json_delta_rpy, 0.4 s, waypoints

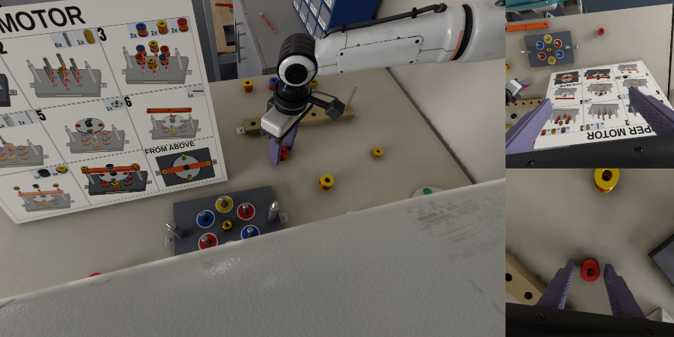R 440 -166 21, 0 -1 -100, -61 79 -1, 48. L 397 190 481, 0 0 -100, 0 100 0, 128. Base. Head -14 60. Camera 135 -16 510, 49 -12 -87, -24 -97 0

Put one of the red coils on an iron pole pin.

{"right": {"position": {"x": 0.0, "y": 0.1, "z": 0.4}, "rotation": {"roll": 0.1, "pitch": 0.0, "yaw": 0.1}, "grip": 0.07}, "left": {"position": {"x": 0.0, "y": 0.1, "z": 0.0}}, "base": {"forward": -0.7, "left": 0.1, "turn_left": 0.0}, "head": {"pan": 0.6, "tilt": -0.3}}
